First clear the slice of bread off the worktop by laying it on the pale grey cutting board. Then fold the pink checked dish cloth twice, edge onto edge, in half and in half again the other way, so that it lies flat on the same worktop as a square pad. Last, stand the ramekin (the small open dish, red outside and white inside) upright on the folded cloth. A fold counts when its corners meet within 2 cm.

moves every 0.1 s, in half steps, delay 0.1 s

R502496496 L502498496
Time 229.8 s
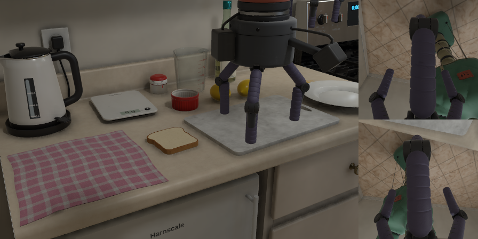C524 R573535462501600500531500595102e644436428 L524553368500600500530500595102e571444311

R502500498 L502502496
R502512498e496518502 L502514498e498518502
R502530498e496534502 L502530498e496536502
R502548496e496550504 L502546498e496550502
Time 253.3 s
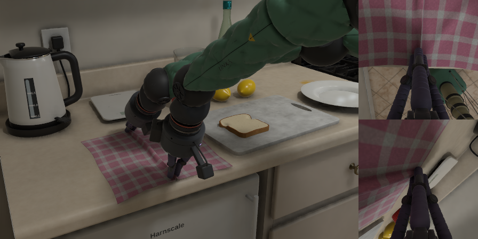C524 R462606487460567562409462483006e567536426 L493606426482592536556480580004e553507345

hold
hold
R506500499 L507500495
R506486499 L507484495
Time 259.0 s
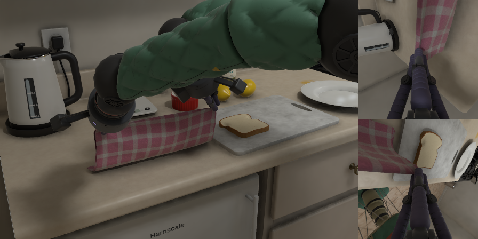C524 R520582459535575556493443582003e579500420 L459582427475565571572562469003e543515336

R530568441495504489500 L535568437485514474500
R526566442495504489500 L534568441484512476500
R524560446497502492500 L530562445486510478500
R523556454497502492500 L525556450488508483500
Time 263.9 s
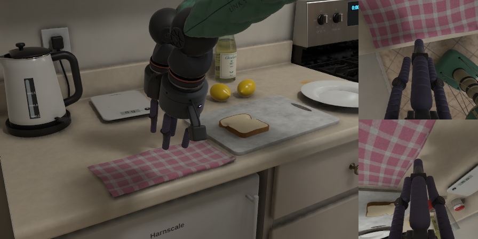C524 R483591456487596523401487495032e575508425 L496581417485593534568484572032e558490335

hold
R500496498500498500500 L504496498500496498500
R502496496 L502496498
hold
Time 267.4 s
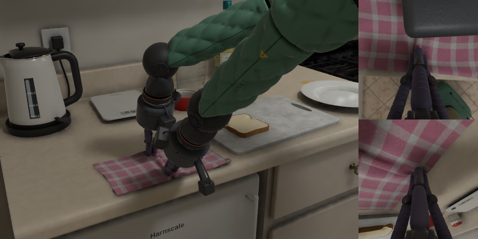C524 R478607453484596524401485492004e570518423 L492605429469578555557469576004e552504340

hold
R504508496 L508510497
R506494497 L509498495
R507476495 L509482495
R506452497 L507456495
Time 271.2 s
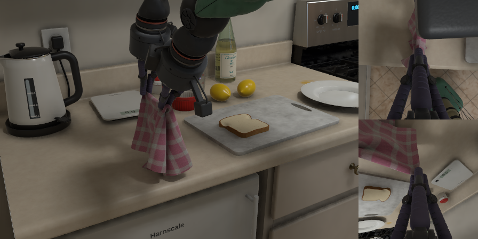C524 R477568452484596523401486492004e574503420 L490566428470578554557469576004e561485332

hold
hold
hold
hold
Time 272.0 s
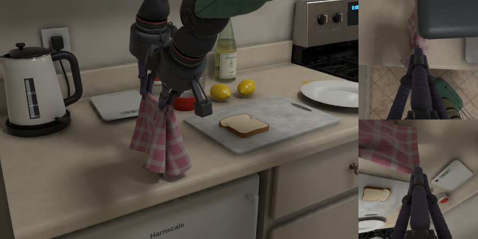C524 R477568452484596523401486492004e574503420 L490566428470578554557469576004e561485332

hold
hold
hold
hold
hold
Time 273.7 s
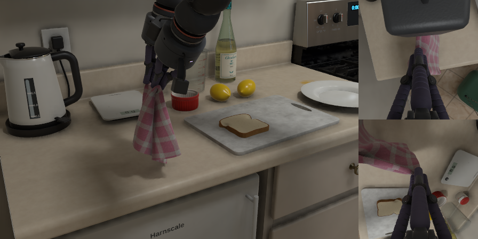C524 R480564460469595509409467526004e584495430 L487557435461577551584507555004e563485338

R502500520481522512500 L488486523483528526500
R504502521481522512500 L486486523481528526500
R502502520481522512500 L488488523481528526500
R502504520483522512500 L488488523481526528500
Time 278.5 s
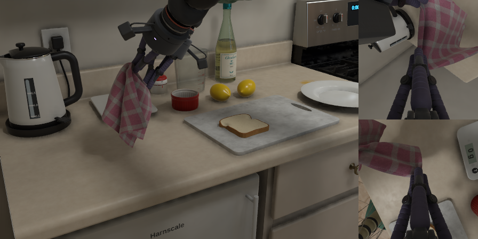C524 R478572476447584489448478582004e588503443 L475555455444570544566570474004e562503358

R531496475491492491500 L533494475503488472500
R542498468487490487500 L544494468504484462500
R546500465487488487500 L546496469504484460500
R546502465487488487500 L544498466502484460500
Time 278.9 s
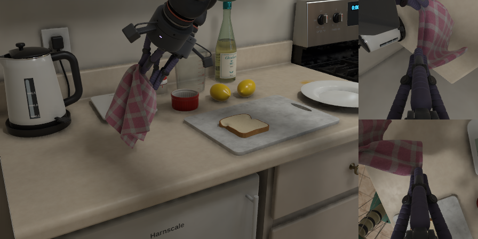C524 R483573472452586482443485581004e590502443 L480554451453578541579559480004e563501357

R546500465487488487500 L542498466502484460500
R546498465485488486500 L540496466502484458500
R548498465485488486500 L540494468502482458500
R548496465485488486500 L540492468502482458500
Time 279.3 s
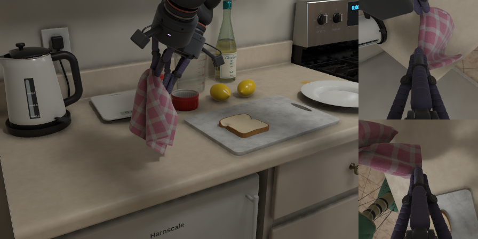C524 R492573466462587470436498576004e592499444 L488554446471588539593534491004e562499354

R548498465487488487500 L542494466502482458500
R548498465487488487500 L544496466504484460500
R548498465487488487500 L544496466504484460500
R546498463487488487500 L542494466504484460500
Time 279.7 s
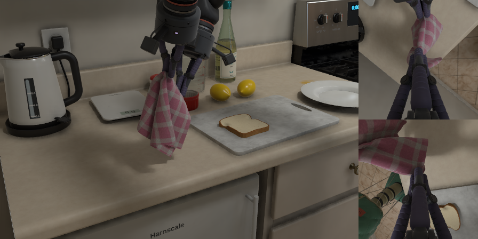C524 R500574460471587461430509571004e594497444 L495553441489592539599510502004e560497351

R544500462487488487500 L540496466502482458500
R544500462485488486500 L540496468502482458500
R542498466487488487500 L537496470502484460500
R531496477491492491500 L527494477503490472500
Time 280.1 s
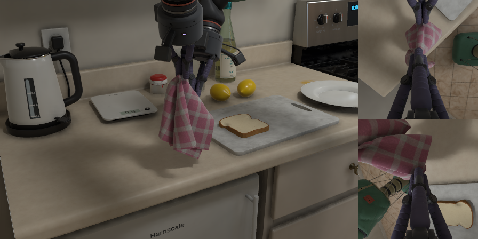C524 R508574454481586452427520565004e595496444 L502553436508591540598485513004e558497348

hold
hold
hold
hold
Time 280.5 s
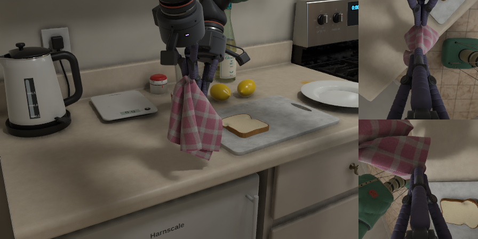C524 R510574452484585450426523563004e596496444 L503553434513590541597479515004e557497347

hold
hold
hold
R500498496 L505498494
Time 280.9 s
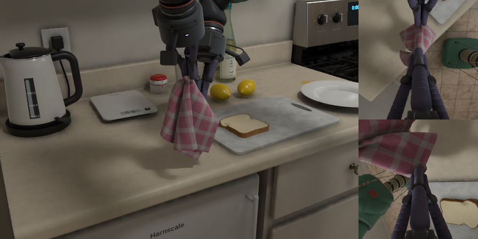C524 R510574452484585450426523563004e595496444 L503553434513590541597479515004e557497347

hold
hold
hold
hold
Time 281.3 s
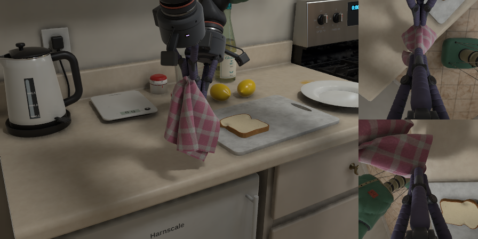C524 R510574452484585450426523563004e595496444 L503553434513590541597479515004e557496346

hold
hold
hold
hold
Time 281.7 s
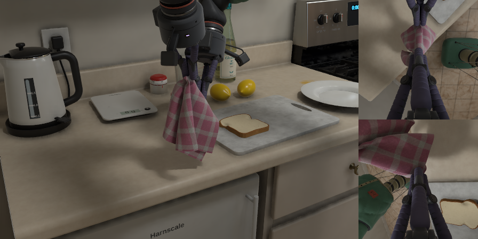C524 R510574452484585450426523563004e595496444 L503553434513590541597479515004e557496346

hold
hold
hold
hold
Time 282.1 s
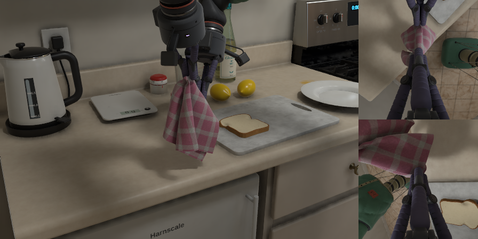C524 R510574452484585450426523563004e595496444 L503553434513590541597479515004e557496346

hold
hold
hold
hold
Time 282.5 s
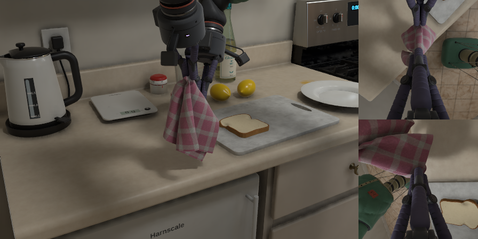C524 R510574452484585450426523563004e595496444 L503553434513590541597479515004e557496346

hold
hold
hold
hold
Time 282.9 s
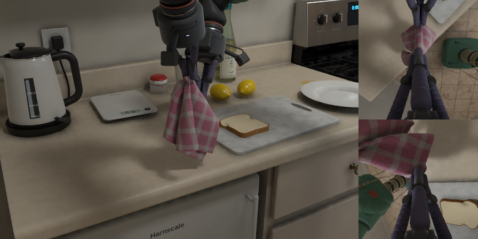C524 R510574452484585450426523563004e595496444 L503553434513590541597479515004e557496346

hold
hold
hold
hold
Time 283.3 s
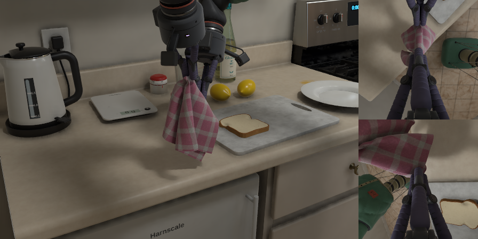C524 R510574452484585450426523563004e595496444 L503553434513590541597479515004e557496346

hold
hold
hold
hold
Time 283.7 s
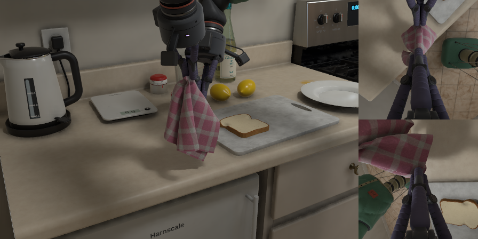C524 R510574452484585450426523563004e595496444 L503553434513590541597479515004e557496346

hold
hold
hold
R502496496500500500540
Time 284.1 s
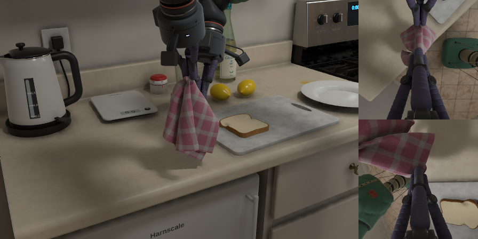C524 R510574452484585450426523563004e595496444 L503553434513590541597479515004e557496346

R502496496500500500540
R502496496500500500540
R502496498500500500540
R502496498500500500540
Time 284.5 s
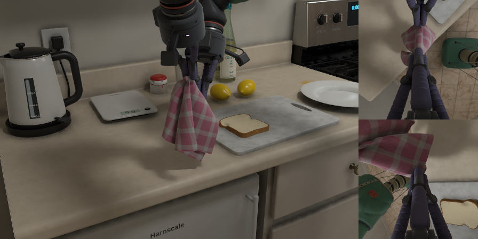C524 R510574452484585450426523563011e595496444 L503553434513590541597479515004e557496346

R502496498500500500535
hold
hold
hold
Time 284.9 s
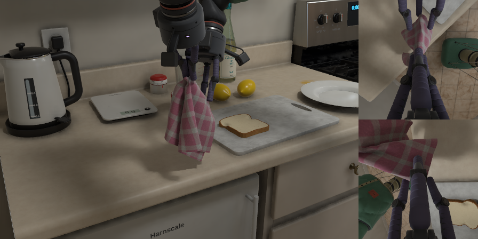C524 R510574452484585450426523563042e595496444 L503553434513590541597479515004e557496346

hold
hold
hold
hold
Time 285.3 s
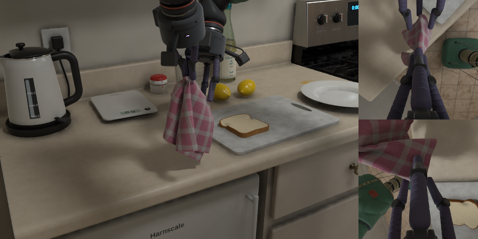C524 R510574452484585450426523563044e595496444 L503553434513590541597479515004e557496346

hold
hold
hold
hold
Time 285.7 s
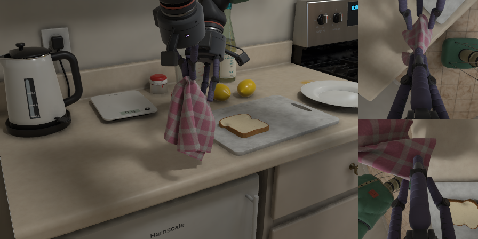C524 R510574452484585450426523563044e595496444 L503553434513590541597479515004e557496346

hold
hold
hold
hold
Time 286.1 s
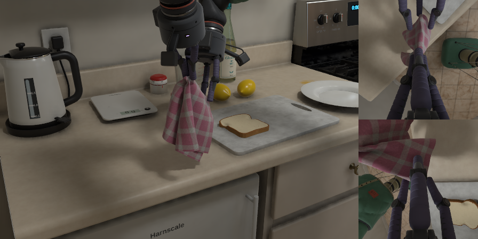C524 R510574452484585450426523563044e595496444 L503553434513590541597479515004e557496346

hold
hold
hold
hold
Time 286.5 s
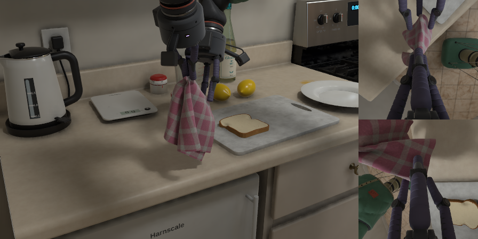C524 R510574452484585450426523563044e595496444 L503553434513590541597479515004e557496346

hold
hold
hold
hold
hold
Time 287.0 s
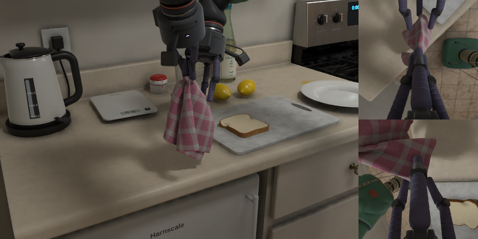C524 R510574452484585450426523563044e595496444 L503553434513590541597479515004e557496346

hold
hold
R502496496502500500522
hold
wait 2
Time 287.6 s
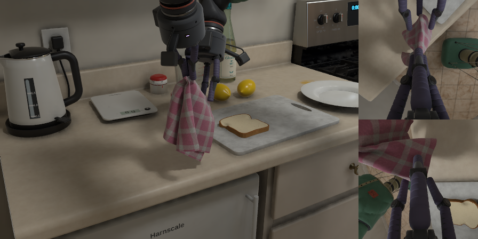C524 R510574452484585450426523563057e595496444 L503553434513590541597479515004e557496347

hold
hold
hold
R502498498
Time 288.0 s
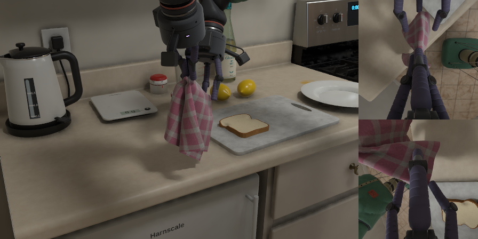C524 R510574452484585450426523563064e595496444 L503553434513590541597479515004e557496347

hold
hold
hold
hold
